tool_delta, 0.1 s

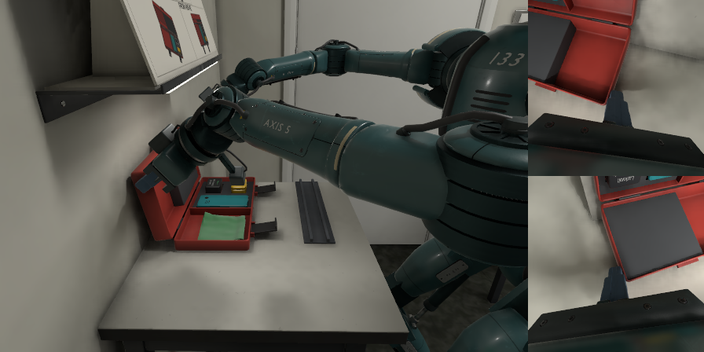R -192 232 784, -76 61 -23, 17 -15 -97, 0. L -197 232 481, -75 61 27, -22 15 -96, 0. Base. Camera 378, 0 42 91, 100 1 0

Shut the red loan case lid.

R504508491499500500504 L505494491501500500504 B500500500
